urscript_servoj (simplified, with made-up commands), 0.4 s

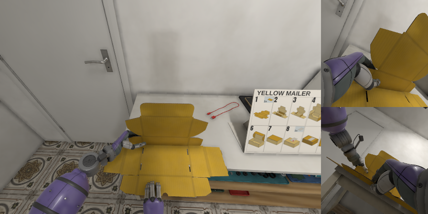R joints 21 16 -76 89 71 72 -67, 316 57 767, 88 15 -45, 44 8 89, 0, tips 15 39 123, 21 52 125, 5 53 124, -13 51 120. L joints 20 27 -11 98 100 -27 -8, 486 111 820, 21 -91 -36, -97 -16 -16, 18, tips 17 -32 124, 21 -65 125, 6 -65 125, -13 -64 122. Torso joints 425. Base. Camera 172 6 1314, 75 6 -66, 8 -100 0
right: servoj([0.3684, 0.2849, -1.3327, 1.5463, 1.2383, 1.2634, -1.1702])
right: rq_move(255)
right: set_thumb([0.015, 0.039, 0.123])
right: set_index([0.021, 0.052, 0.125])
right: set_middle([0.005, 0.053, 0.124])
right: set_ring([-0.013, 0.051, 0.120])
left: servoj([0.3574, 0.4775, -0.1941, 1.7018, 1.7410, -0.4779, -0.1463])
left: rq_move(207)
left: set_thumb([0.017, -0.032, 0.124])
left: set_index([0.021, -0.065, 0.125])
left: set_middle([0.006, -0.065, 0.125])
left: set_ring([-0.013, -0.064, 0.122])
set_torso([0.425])
set_base([0.000, 0.000, 0.0000])

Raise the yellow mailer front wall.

right: servoj([0.3643, 0.2831, -1.3277, 1.5498, 1.2547, 1.2552, -1.1779])
right: set_thumb([0.021, 0.070, 0.107])
right: set_index([0.018, 0.025, 0.109])
right: set_middle([0.005, 0.042, 0.119])
right: set_ring([-0.011, 0.041, 0.114])
left: servoj([0.3584, 0.4776, -0.1944, 1.7013, 1.7410, -0.4777, -0.1453])
left: rq_move(87)
left: set_thumb([0.015, -0.008, 0.124])
left: set_index([0.021, -0.086, 0.125])
left: set_middle([0.004, -0.086, 0.125])
left: set_ring([-0.013, -0.086, 0.122])
set_base([0.000, 0.000, -0.0001])
